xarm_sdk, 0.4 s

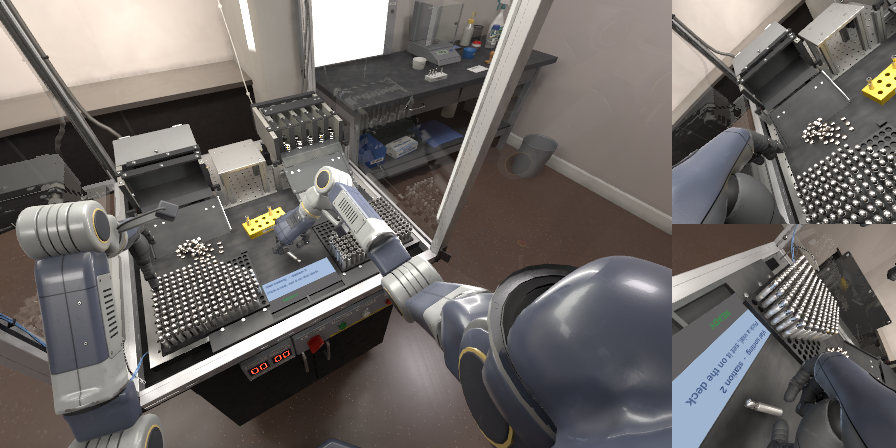R 603 -179 26, 20 1 -98, 0 100 0, 10, tips 17 29 107, 17 65 108, 7 43 74, -10 40 66, -22 39 60. L 582 113 190, 0 0 -100, -100 0 0, 96, tips 15 12 123, 21 -106 124, 4 -106 125, -13 -107 122, -28 -104 102. Camera 105 -40 658, 60 -33 -73, -48 -88 0
right.set_servo_cartesian([603.3, -179.4, 26.5, 179.7, 11.7, -179.8])
right.set_gripper_position(88)
right.move_thumb(17.2, 29.2, 106.7)
right.move_index(17.4, 64.9, 107.9)
right.move_middle(6.5, 43.4, 73.8)
right.move_ring(-9.9, 40.1, 65.8)
right.move_little(-21.5, 38.9, 59.8)
left.set_servo_cartesian([581.7, 113.2, 189.9, 179.9, 0.1, -90.0])
left.set_gripper_position(850)
left.move_thumb(15.0, 12.0, 123.1)
left.move_index(21.1, -105.7, 124.2)
left.move_middle(4.0, -106.2, 125.3)
left.move_ring(-12.6, -106.9, 121.5)
left.move_little(-28.2, -104.4, 102.2)

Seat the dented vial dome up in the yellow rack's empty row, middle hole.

right.set_servo_cartesian([604.5, -179.4, 22.6, 179.8, 12.0, -161.4])
right.set_gripper_position(91)
right.move_index(17.1, 65.0, 108.4)
right.move_middle(6.5, 43.4, 73.9)
right.move_ring(-10.0, 39.8, 65.6)
right.move_little(-21.3, 38.9, 59.8)
left.set_servo_cartesian([581.7, 113.4, 189.8, 179.9, 0.0, -90.0])
